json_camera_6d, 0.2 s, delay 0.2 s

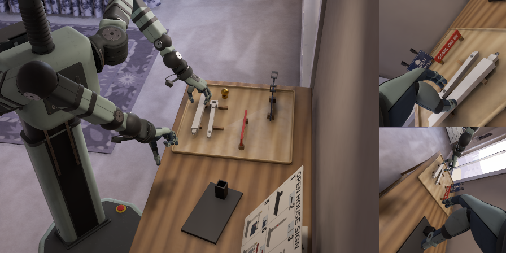R -74 80 1433, 35 80 48, 45 -60 66, 81, tips 13 -11 103, 20 89 104, 5 89 105, -9 34 56. L 36 -101 1807, 5 76 65, -98 -9 18, 38, tips 13 -14 104, 20 -65 105, 5 -64 105, -9 -34 56. Base. Camera 1918, -5 -76 -65
{"right": {"position": [-0.074, 0.080, 1.433], "rotation": [-0.820, 0.015, 0.572, 0.452, -0.598, 0.662], "gripper": 0.081, "thumb": [0.013, -0.011, 0.103], "index": [0.020, 0.089, 0.104], "middle": [0.005, 0.089, 0.105], "ring": [-0.009, 0.034, 0.056]}, "left": {"position": [0.036, -0.101, 1.807], "rotation": [-0.196, 0.641, -0.742, -0.979, -0.090, 0.182], "gripper": 0.038, "thumb": [0.013, -0.014, 0.104], "index": [0.020, -0.065, 0.105], "middle": [0.005, -0.064, 0.105], "ring": [-0.009, -0.034, 0.056]}, "base": [0.000, 0.000, 0.000]}

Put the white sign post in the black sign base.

{"right": {"position": [-0.074, 0.080, 1.433], "rotation": [-0.820, 0.015, 0.572, 0.452, -0.598, 0.662], "gripper": 0.081, "thumb": [0.013, -0.010, 0.103], "index": [0.019, 0.089, 0.104], "middle": [0.005, 0.089, 0.105], "ring": [-0.009, 0.034, 0.056]}, "left": {"position": [0.039, -0.088, 1.817], "rotation": [-0.197, 0.641, -0.742, -0.979, -0.090, 0.182], "gripper": 0.038, "thumb": [0.013, -0.014, 0.104], "index": [0.020, -0.065, 0.105], "middle": [0.005, -0.064, 0.105], "ring": [-0.009, -0.034, 0.056]}, "base": [0.000, 0.000, 0.000]}
